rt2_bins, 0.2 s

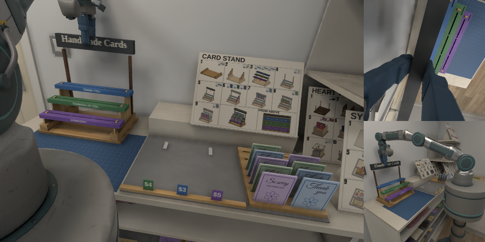R 776 -40 359, -2 1 -100, -93 37 2, 23. Base. Camera -216 -193 478, 86 -25 -45, -24 -97 8

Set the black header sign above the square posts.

0 128 128 127 128 128 128 220 128 128 128
